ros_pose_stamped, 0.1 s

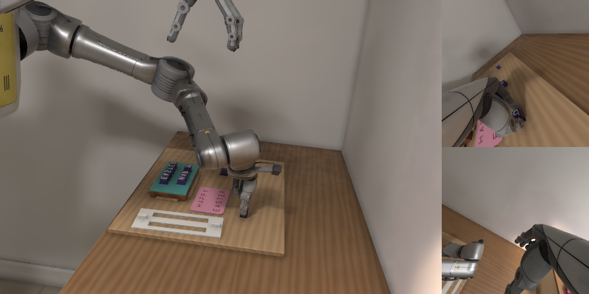R 630 5 1322, 0 0 -100, 100 0 0, 104, tips 9 -10 133, 25 112 135, 7 113 135, -11 113 131. L 709 223 874, -1 0 -100, 11 -99 0, 5, tips 16 -35 134, 17 -67 136, 7 -47 75, -11 -43 66. Base. Camera 901 -885 1431, -22 92 -33, 96 27 9
right_pose: {position: {x: 0.6299, y: 0.0051, z: 1.3215}, orientation: {x: -0.707, y: -0.707, z: 0.001, w: 0.000}}
right_gripper: {position: 0.1037}
right_thumb: {thumb_x: 0.0088, thumb_y: -0.0099, thumb_z: 0.1331}
right_index: {index_x: 0.0249, index_y: 0.1122, index_z: 0.1349}
right_middle: {middle_x: 0.0065, middle_y: 0.1127, middle_z: 0.1353}
right_ring: {ring_x: -0.0114, ring_y: 0.1131, ring_z: 0.1314}
left_pose: {position: {x: 0.7091, y: 0.2231, z: 0.8743}, orientation: {x: -0.999, y: -0.053, z: 0.004, w: 0.000}}
left_gripper: {position: 0.0054}
left_thumb: {thumb_x: 0.0161, thumb_y: -0.0354, thumb_z: 0.1341}
left_index: {index_x: 0.0173, index_y: -0.0666, index_z: 0.1357}
left_middle: {middle_x: 0.0072, middle_y: -0.0474, middle_z: 0.0748}
left_ring: {ring_x: -0.0107, ring_y: -0.0434, ring_z: 0.0663}
base: {forward: 0.0000, left: 0.0000, turn_left: 0.000}

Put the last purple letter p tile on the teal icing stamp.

right_pose: {position: {x: 0.6300, y: 0.0052, z: 1.3215}, orientation: {x: -0.707, y: -0.707, z: 0.001, w: 0.000}}
left_pose: {position: {x: 0.7091, y: 0.2233, z: 0.8757}, orientation: {x: -0.999, y: -0.053, z: 0.004, w: 0.000}}
left_gripper: {position: 0.0000}
left_thumb: {thumb_x: 0.0168, thumb_y: -0.0460, thumb_z: 0.1306}
left_index: {index_x: 0.0185, index_y: -0.0549, index_z: 0.1321}
left_middle: {middle_x: 0.0072, middle_y: -0.0473, middle_z: 0.0729}
left_ring: {ring_x: -0.0107, ring_y: -0.0434, ring_z: 0.0643}
